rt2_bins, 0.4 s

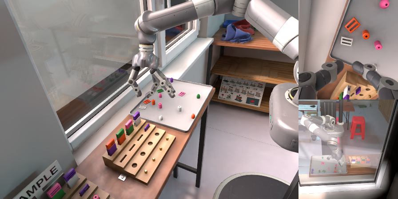R 648 60 95, 2 28 -96, -95 -29 -11, 15, tips 0 -21 176, 30 124 157, 0 18 178, -30 125 157. Camera 271 692 552, 40 -72 -56, -90 -44 -8

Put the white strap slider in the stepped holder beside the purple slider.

0 141 115 110 148 153 109 229 128 128 128 128 128 128 128 128 128 128 128 128
